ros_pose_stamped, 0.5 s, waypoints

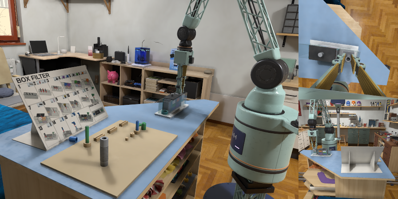R 361 -361 117, 2 -1 -100, -61 -80 0, 24. Base. Camera 751 1014 465, -14 -95 -29, -99 13 6
pose: {position: {x: 0.3609, y: -0.3607, z: 0.1174}, orientation: {x: 0.948, y: -0.319, z: 0.008, w: 0.001}}
gripper: {position: 0.0237}
base: {forward: 0.0000, left: 0.0000, turn_left: 0.000}

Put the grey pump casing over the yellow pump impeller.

pose: {position: {x: 0.3607, y: -0.3609, z: 0.1058}, orientation: {x: 0.948, y: -0.319, z: 0.009, w: 0.001}}
gripper: {position: 0.0119}
base: {forward: 0.0002, left: 0.0004, turn_left: 0.000}
